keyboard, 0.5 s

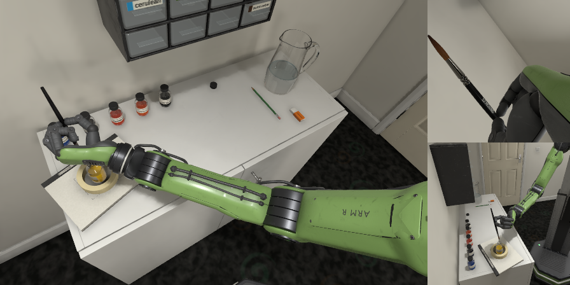R -270 454 332, -59 -30 75, -78 -2 -62, 0, tips 18 35 107, 19 54 108, 6 44 65, -10 42 57. Camera 708, 9 83 55, 99 -11 0

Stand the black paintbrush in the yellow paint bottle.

> a4 s10 i7 e2
